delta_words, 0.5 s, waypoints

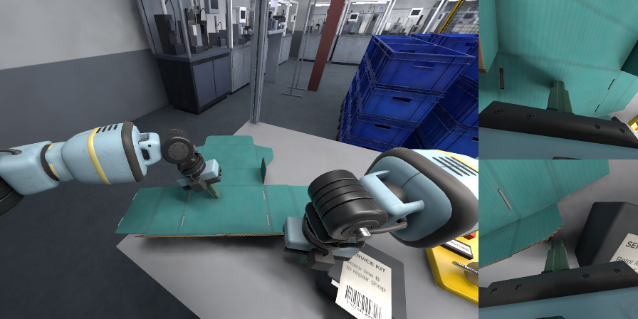R 141 397 124, 0 100 0, 99 0 -15, 0. L -76 418 308, 35 94 1, 94 -35 2, 0. Base. Head 0 41. Camera 433, 0 66 75, 100 0 0

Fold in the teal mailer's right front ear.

R left 3 down 12 away 23 ccw 8 L down 11 tipaway 0 B500500500
